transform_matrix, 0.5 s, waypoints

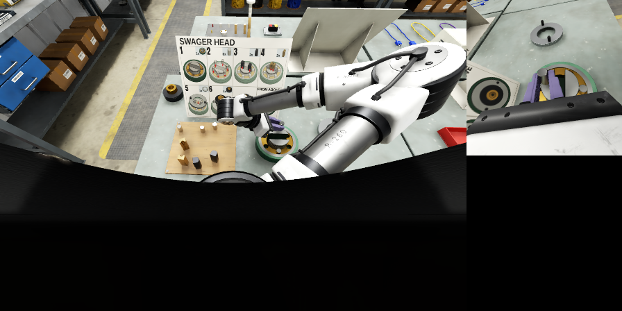R 598 -172 92, 18 -84 -52, -98 -21 0, 18. Base. Head 0 63. Camera 233 0 560, 45 0 -89, 0 -100 0
matrix: 0.109 -0.978 0.179 0.598 -0.505 -0.210 -0.838 -0.172 0.857 0.001 -0.516 0.092; gripper: 0.018
base: 0.000 0.000 0.000
head: -0.001 1.099

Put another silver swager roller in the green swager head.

matrix: 0.108 -0.976 0.192 0.599 -0.483 -0.220 -0.847 -0.172 0.869 -0.001 -0.495 0.090; gripper: 0.013
base: -0.001 0.000 0.000
